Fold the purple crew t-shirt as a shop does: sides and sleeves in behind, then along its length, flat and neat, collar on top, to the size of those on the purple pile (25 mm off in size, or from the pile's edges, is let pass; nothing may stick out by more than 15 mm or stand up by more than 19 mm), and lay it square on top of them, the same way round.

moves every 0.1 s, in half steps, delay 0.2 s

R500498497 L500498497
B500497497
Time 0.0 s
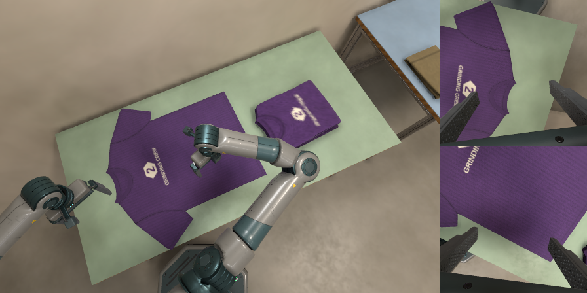C571 R481750320500600500571500570128e557716306 L378733276500600500429500429128e329676207

B499488488
B497475477
B495463465
B493453456
B492445448
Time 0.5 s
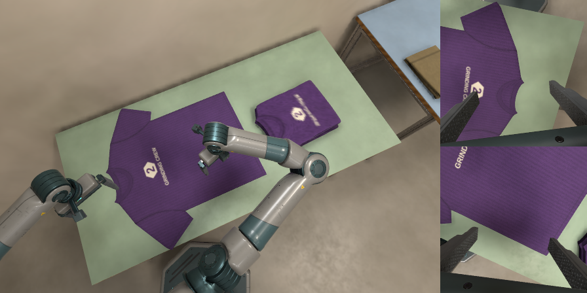C571 R491750322501600500574499567128e565716305 L386733283501600500426501433128e334676215

B491441444
B491440443
B491441444
B492445448
B493453454
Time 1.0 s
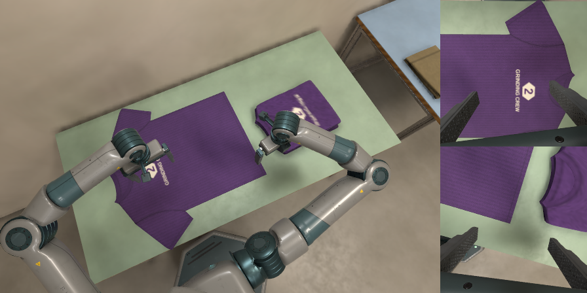C571 R545751330500600500586500552128e612715298 L435733311500600500415500448128e367676252

B495462463
B497473474
B498486486
hold
hold
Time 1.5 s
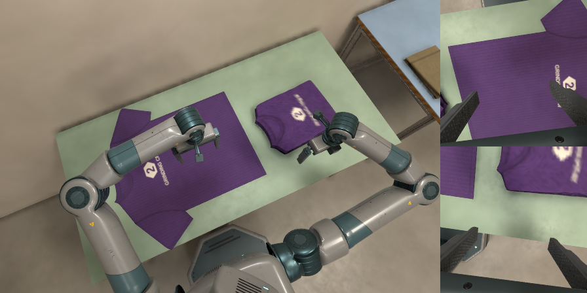C571 R582751328499600500592501540128e647716288 L470732324500600500409500459128e398676277

hold
hold
hold
hold
hold
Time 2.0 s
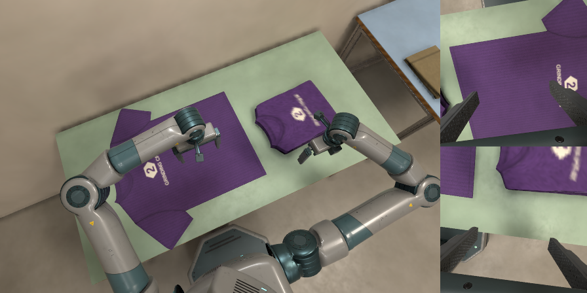C571 R583750327500600500592500540128e649716286 L471733325500600500408500460128e400676278

hold
hold
hold
hold
R492504499500506500500 L487508490500494500500
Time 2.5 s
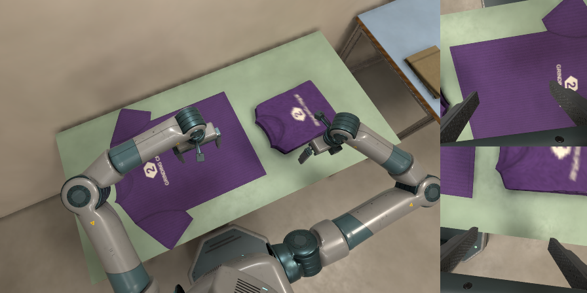C571 R583750327500600500592500540128e649716286 L471733325500600500408500460128e400676278

R481512503500514500494 L470518483500486500494
R470518505500520500500 L455528475500478500500
R464524507500526500493 L447534472500474500495
R461526507500530500500 L442538468500470500500
R460530508500532500495e474538543 L437542467500468500495
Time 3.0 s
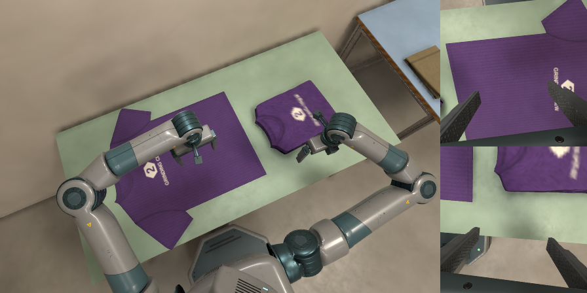C571 R580752328500600500594500533117e648719289 L467736323500600500411500454117e397677277

R455532509500534500500e470528544 L431548462500464500500
R451534510500536500495e473526542 L425550461500462500495
R448538513502540499500e471522543 L420554458500460500500
R445540513502542499494e468522543 L416558456500458500494e426522450
R444542514502544499500e467520544 L413560453500456500500
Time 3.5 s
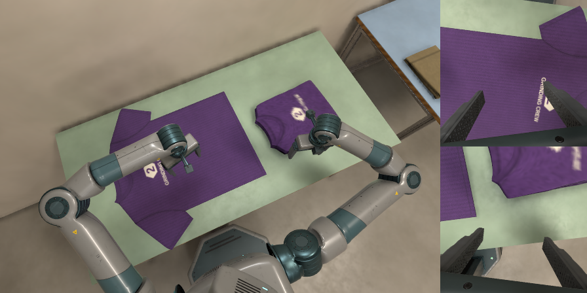C571 R573758330500600499599500514107e643726297 L456743317500600500422500437107e385680271

R441542514501546502494e467522541 L409562452500454500494
R439546515501548502500e461520544 L408564450500452500500
R438546516501548502494e463514542 L405566450500452500494
R438546516500548500500 L403566448500450500500
R435546516500548500494e460518545 L403566448500450500494
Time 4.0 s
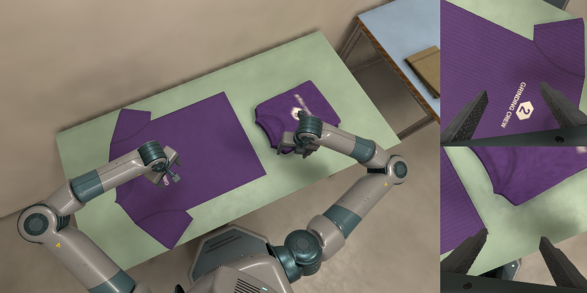C571 R561768334500600500598500481089e636730306 L438757308500600500447500415089e370685260

R436546515500548500500 L403566448500450500500
R436546515501550502494 L403568448500452500494
R438546516501548502500e453524540 L405566450500452500500
R439546515501548502494e452518539 L405566450500452500495
R441544517502546499500e454516539 L407562453500452500500
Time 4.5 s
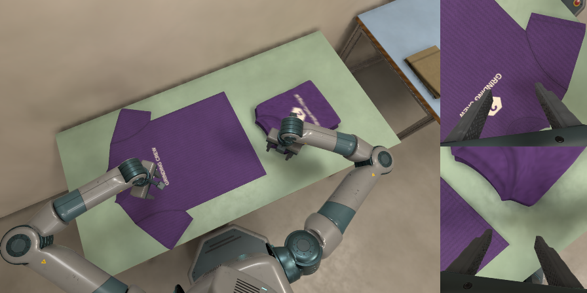C571 R549777337500600499587500450077e628734314 L419770299500600500477500403077e355693246

R442544512502544499495 L410562453500454500495
R444542514503544500500 L416558456500456500500
R448540513501542502496 L418556457500458500495
R451538513501538502500 L424552460500462500500e471536432
R455534512501536502500 L428550462500464500500e474530433
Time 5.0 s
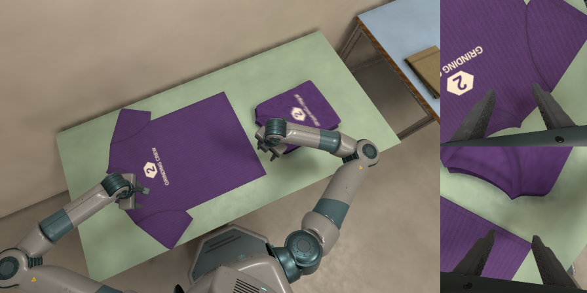C571 R539785340501600500570499428066e619738321 L403781291500600500506500400067e345701230

R458532509500534500500 L435546464498466501500
R461528510500532500494 L440542467500468500494
R465526509500528500500 L446536470501472502500
R470522508501524502500 L452532475501476502500
R480516504 L466522482
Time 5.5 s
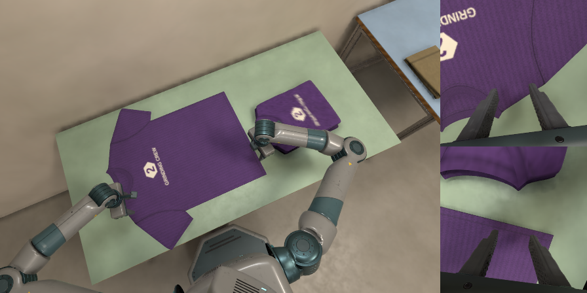C571 R530793343500600500548499413056e611743326 L389792283501600500532500405056e340707216

L482512489498490501500
hold
R500500500500502500500
hold
hold
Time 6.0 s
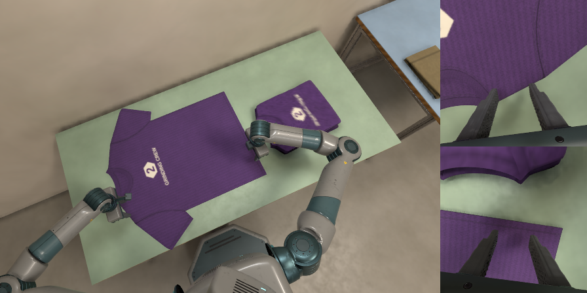C571 R526795344500600500541500409056e608745327 L383795281500600500540500409056e338710210

hold
hold
R500496497
L502496499
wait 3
R502502499 L500502497
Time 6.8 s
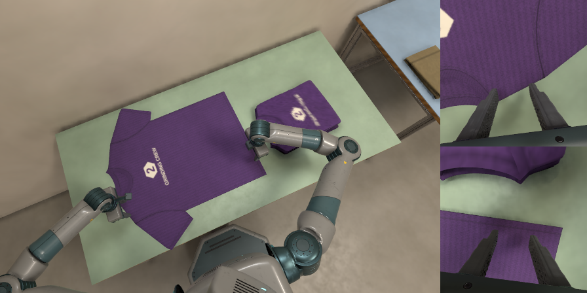C571 R526795344500600500540500408056e608745327 L383795281500600500541500409056e338710211

R502508499 L500508497
R502520499 L503520497
R504530499 L503530497
R504538499 L503540500
R504544499 L502544499
R504544499 L502546499e502516514
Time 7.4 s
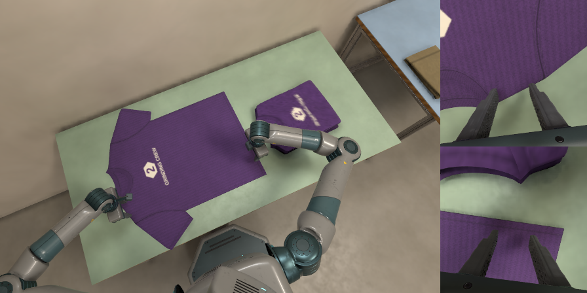C571 R526798344500600500540500408056e608746327 L383798280500600500541500409056e338712211

R503542500 L502542499
R503534500 L502534499
R502526499 L502524499
hold
L502506499
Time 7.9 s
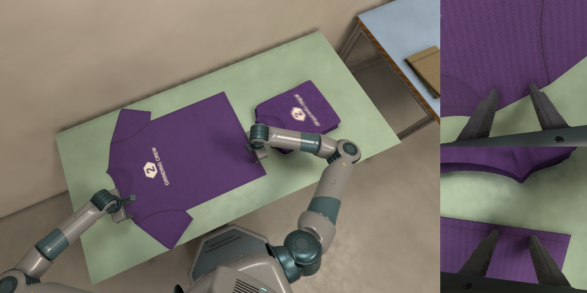C571 R527806344500600500540500408056e609749325 L384806281500600499540500409056e338715213

hold
hold
R500502497500500500490 L502502499500500500490
R500502497500500500490 L502500499500500500490
L500500497500500500503
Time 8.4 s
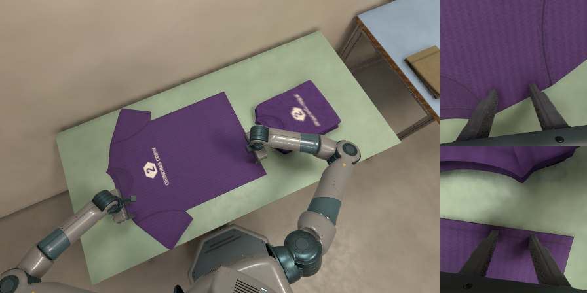C571 R527807344500600500540500408056e609750325 L384808281500600500541500409056e339715213

hold
R502502499500500500494 L500502497500500500490
L502502499500500500490
hold
L500500497500500500503
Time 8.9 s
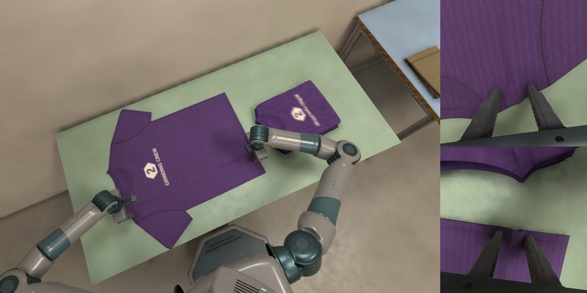C571 R527807344500600500540500408041e609750325 L384808281500600500540500409047e338715213

R502502499500500500492 L500500497500500500494
L499500498500500500490
L499502498500500500490
L499502498500500500503
hold
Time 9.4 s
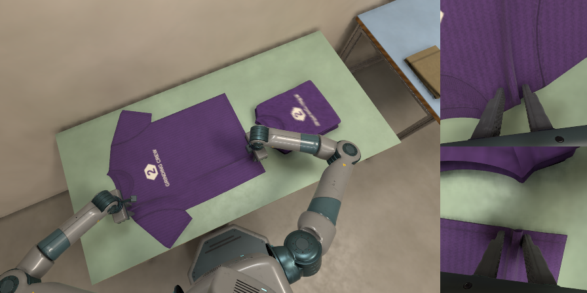C571 R527807344500600500540500408033e609750325 L384808281500600500540500409032e338716213

hold
R502502496500500500493 L500500497500500500490
L500500497500500500490
L500500497500500500497
hold
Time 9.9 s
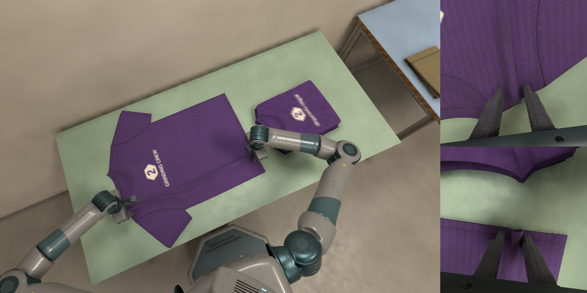C571 R527807344500600500540500408029e609750325 L384808281500600500540500409030e338716213

R502502499500500500493 L502500499498500501493
L500502500498500501490
hold
L499502498500500500503
hold
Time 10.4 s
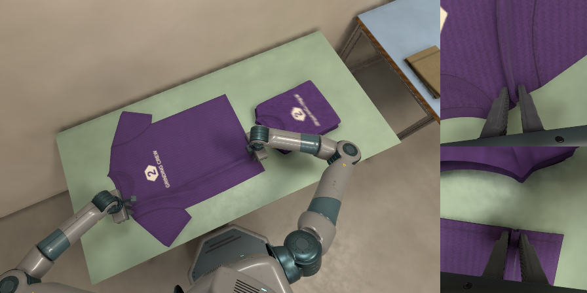C571 R527807344500600500540500409020e609750325 L384808281500600500540500408018e338716213

R500502497499500498492 L500500497500500500492
L500500497500500500490
hold
R500502497500500500500 L500502497500500500503
hold
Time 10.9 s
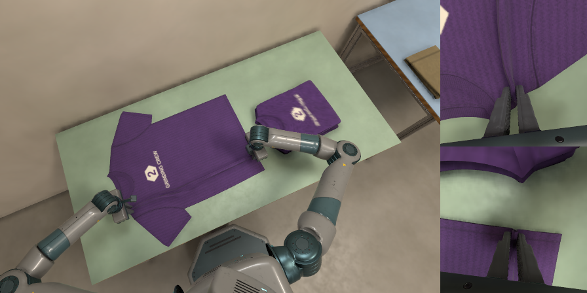C571 R527807344500600500540500409012e609750325 L384808281500600500540500408011e338716213

R500502497500500500495 L499502498500500500493
hold
hold
hold
hold
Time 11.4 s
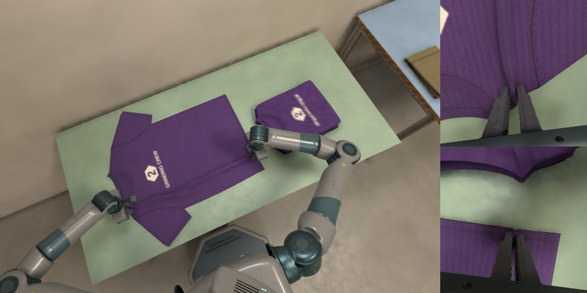C571 R527807344500600500540500408006e609750325 L384808281500600500540500408014e338716213

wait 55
R502494499 L499494498
R502486499 L499486498
R501474502 L498474501
R501464502 L498462501500500500495
R501452504500500500495 L497452503
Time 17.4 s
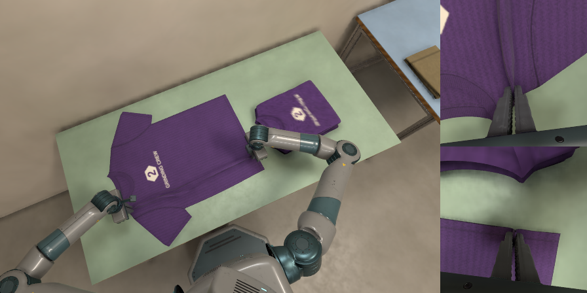C571 R527807344500600500540500409006e609750325 L384807281500600500540500408005e338716213

R498446507 L497446505
R496438511 L494438508
R496434514e489462518 L492432512e507466505
R496428517e487448522 L492428515498500501500
R494424518e488432523 L490424519
